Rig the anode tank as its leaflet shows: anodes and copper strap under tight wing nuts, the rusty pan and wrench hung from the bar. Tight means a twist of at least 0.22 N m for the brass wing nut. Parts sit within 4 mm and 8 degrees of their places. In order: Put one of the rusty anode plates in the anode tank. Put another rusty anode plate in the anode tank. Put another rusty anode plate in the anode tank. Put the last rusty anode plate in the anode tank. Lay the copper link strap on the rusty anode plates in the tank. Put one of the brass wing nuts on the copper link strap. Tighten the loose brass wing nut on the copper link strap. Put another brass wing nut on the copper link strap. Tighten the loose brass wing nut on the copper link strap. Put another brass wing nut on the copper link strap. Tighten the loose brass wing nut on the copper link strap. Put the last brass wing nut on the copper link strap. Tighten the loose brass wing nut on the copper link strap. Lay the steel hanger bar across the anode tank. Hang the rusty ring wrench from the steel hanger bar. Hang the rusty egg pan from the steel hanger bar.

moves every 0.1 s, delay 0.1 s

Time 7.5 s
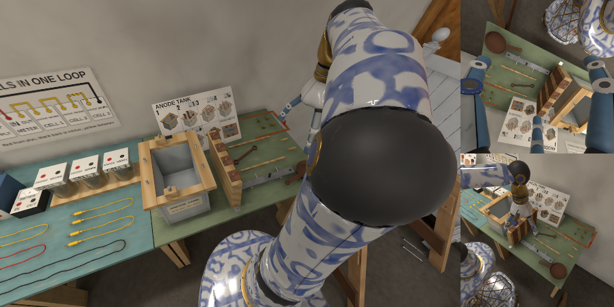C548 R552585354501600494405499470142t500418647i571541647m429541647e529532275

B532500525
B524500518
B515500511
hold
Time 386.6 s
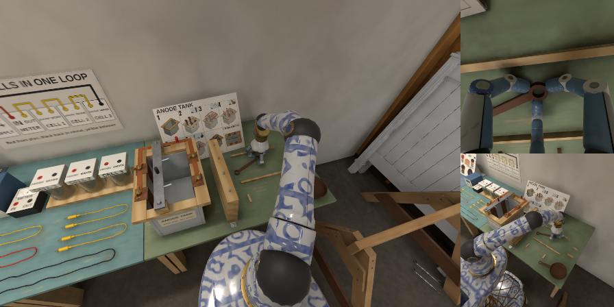C548 R536692414503600505594499466027t500481633i520512633m482511633e549589348

Rt500504500
Rt500501498i496497497m505497497
Rt500506494i487492492m514492491
R500499500t500512491i480489486m521488485
R500494500t500514491i479490486m521488484
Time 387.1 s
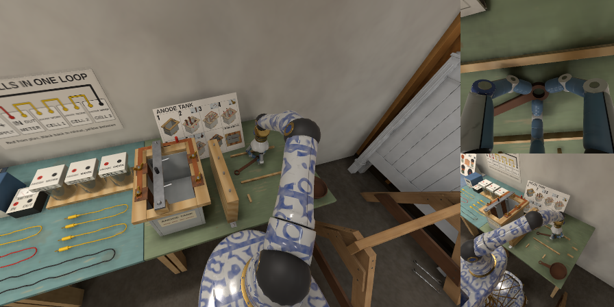C548 R536692414503600505594499466023t500482631i519510631m483510632e549589348

R500489500
R500485500t500514490
R500482500i481490486
R500478500m522490483e502489495
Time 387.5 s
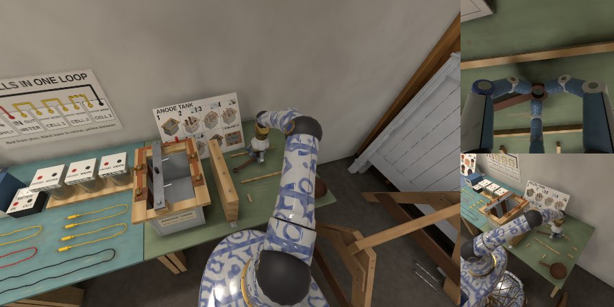C548 R536686414503600505594499466023t500482632i518510631m482509632e549585346

R500475500e503488494
R501477500e501490495
R500483500e500493497
R500490500e500496498
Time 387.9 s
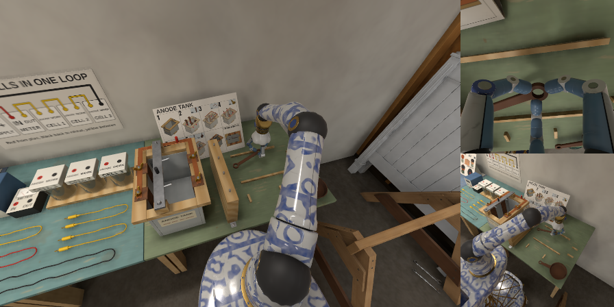C548 R536677414503600506594499466023t500482632i518510631m482509632e549581344

Re500499500
R500499500
hold
R500498500
R499491498501497499500
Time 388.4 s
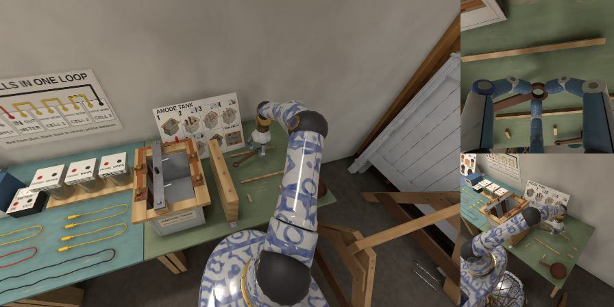C548 R536676414503600505594499466023t500482632i518510631m482509632e549580344

R497482497502493498500i482489487
R495470495504488496500
R493461493505485495500e498469482
R490452490506481494500
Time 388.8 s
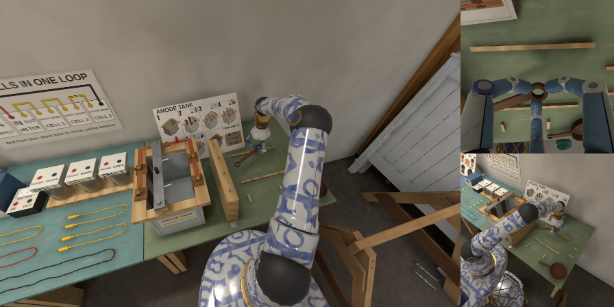C548 R534665412507599512598495481023t500482632i518510631m483509632e548570339

R486447487508477494500
R482445484509474494500
R481445481510473495500
R479446479511472496500e497462452
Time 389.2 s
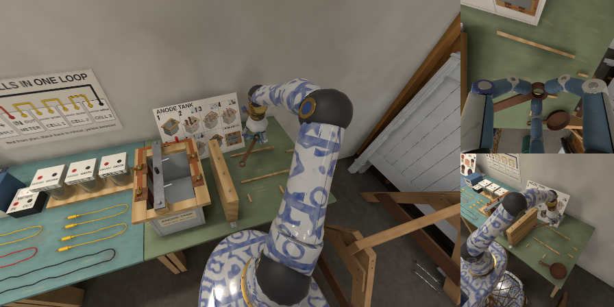C548 R529645407509596527598488512023t500482632i518510631m483509632e546556328

R477447478512471497500e498466449
R476451477512471498500e497470447
R476455475512472500500e495475447
R475459473512473502500e493479446
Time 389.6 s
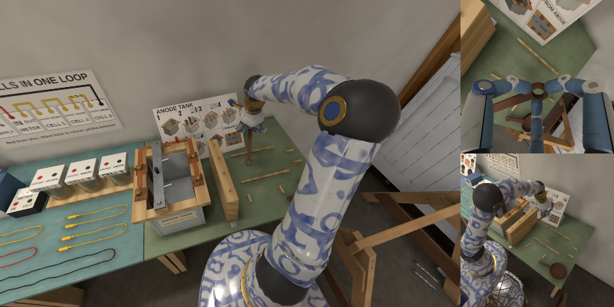C548 R518622397495588548582476552023t500482632i518510631m483509632e543538300

R474462472511473503500e488483448
R476471476510476503500e493490459
R478479480508479504500e514498472
R479480480507479505500
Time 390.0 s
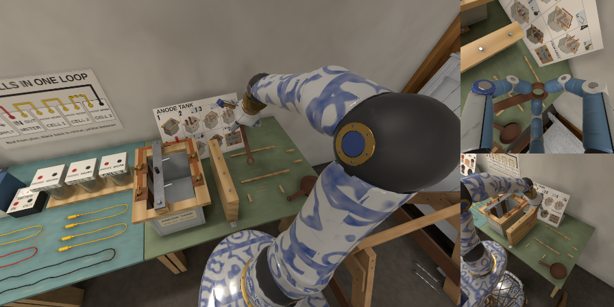C548 R509611388477580556563469571023t500482632i518510631m483509632e539533284

R476476476509477506500m522490482
R473475472510475508500
R472476471509474509500
R472479472508474509500
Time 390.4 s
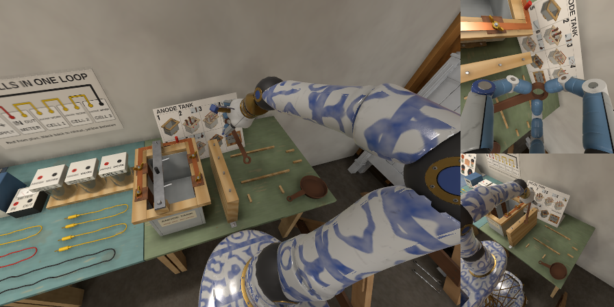C548 R497601377449568552536462585023t500482632i518510631m483509632e563540276

R471481473507475510500
R471483473505476510500
R472486473505476511500
R471488473504476511500
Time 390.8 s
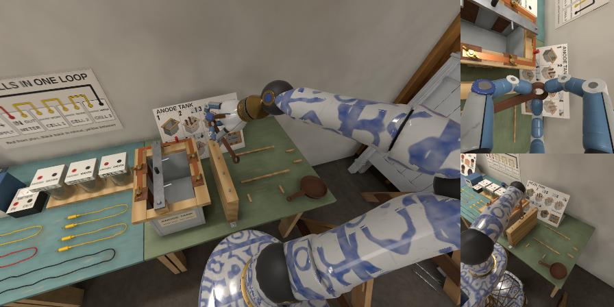C548 R484595365425556536510456589023t500482632i518510632m483510632e581552283

R471489473503476511500
R471490473502477511500
R471492473501477511500
R471494474500478511500
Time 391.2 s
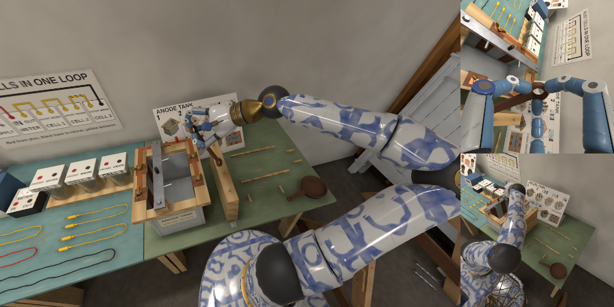C548 R471591354410542510487452587023t500482632i518510632m483510632e589566298

R471495474500478511500
R472496473499479511500
R473498475499481510500
R476499479499484508500
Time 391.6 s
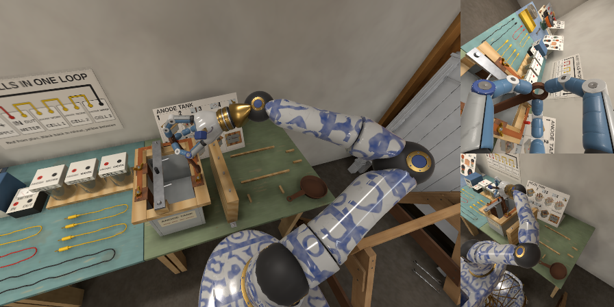C548 R458590342406528482469449581023t500483632i519510632m483510632e588580318

R482499484499488507500
R488499489499492505500i481491487
R495499495499496503500
hold
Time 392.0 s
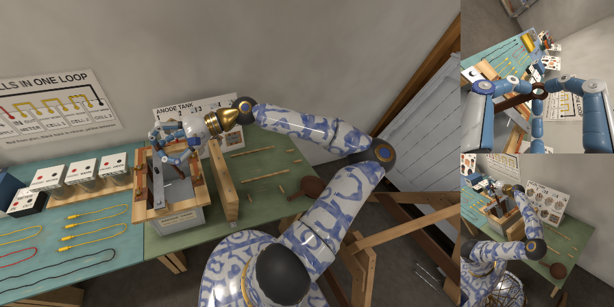C548 R452590337407521470463448577023t500483632i518510632m483510632e584587326

hold
R501508499
R501517499
R501526499
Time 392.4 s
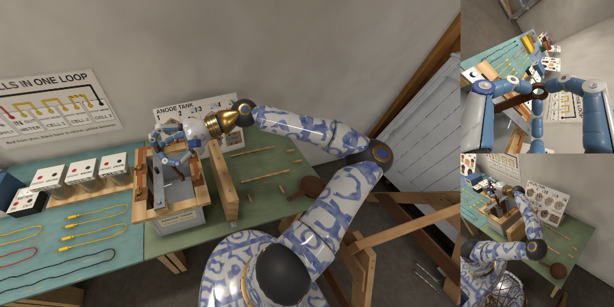C548 R452593337407521469463448577023t500483632i518510632m483510632e585589327

R501531499500500501500
R501534499
R502534500
R503532500
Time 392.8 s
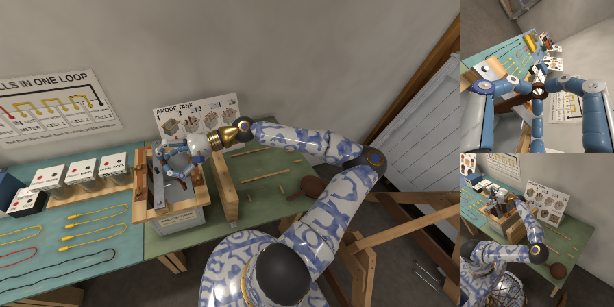C548 R453607337407519469464448577023t500483632i518510632m483510632e587598328

R503531501
R503530501e502520502
R502530501e504520501
R503530501e503517500
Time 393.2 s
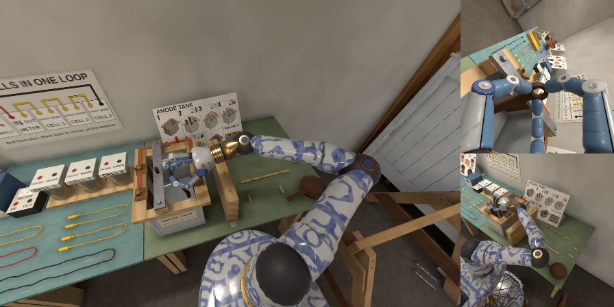C548 R454621337407519469464447577023t500483632i518510632m483510632e588607329

R504530500e502515499
R504525500e504514498
R502519500e500509500
R501511500e500503500
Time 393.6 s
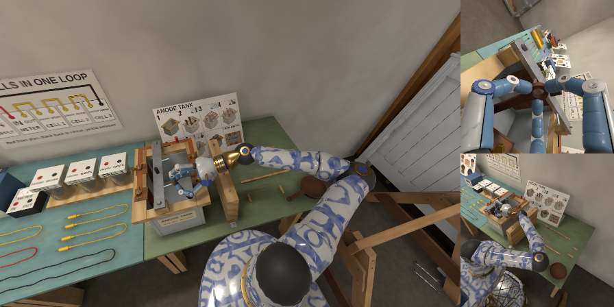C548 R455632337407519469464447577023t500483632i518510632m483510632e589614328

Re500499500
hold
hold
R497500500
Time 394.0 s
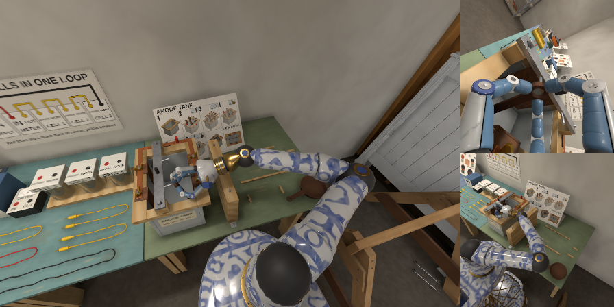C548 R455633337407520469464448577023t500483632i518510632m483510632e589614328

R494500500
R492500499501500499500
R492500498501500497500
R491501497502500495500
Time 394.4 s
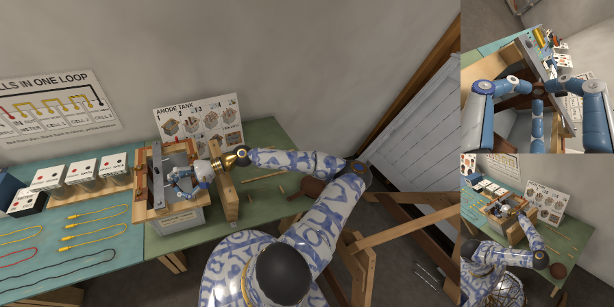C548 R453633337407521469463447577023t500483632i518510632m483510632e587613330

R491501498502500493500
R493501498503501491500
R494501498503501491500
R496500498502500492500
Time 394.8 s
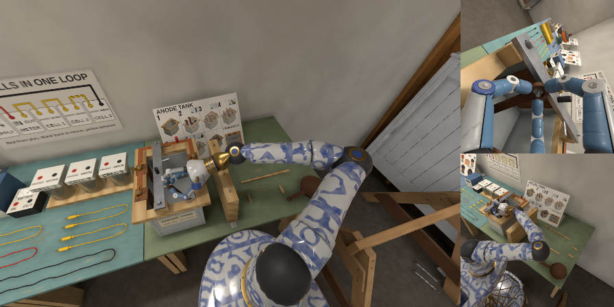C548 R449634336410532471458449575023t500483632i518510632m483510632e583601333

R497501500502500493500i480492487m521488482
R499502500501500495500
R499503499
R500503500
